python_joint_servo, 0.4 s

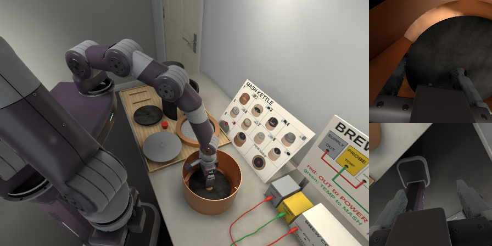R joints 20 4 18 125 0 33 -20, 323 -283 362, 0 0 -100, 0 -100 0, 94. L joints -14 78 19 59 0 24 36, 498 78 20, 0 0 -100, 38 -93 0, 85. Torso joints 927. Base. Camera 453 -404 819, -7 71 -70, 99 10 0
right.servo_j([0.343, 0.062, 0.314, 2.188, -0.001, 0.579, -0.342])
right.gripper.move(0.094)
left.servo_j([-0.246, 1.363, 0.339, 1.024, 0.007, 0.413, 0.625])
left.gripper.move(0.085)
torso.move(0.927)
base.move(0.000, 0.000, 0.000)

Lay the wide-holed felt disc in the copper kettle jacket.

left.servo_j([-0.248, 1.369, 0.336, 1.018, 0.006, 0.417, 0.628])
left.gripper.move(0.094)
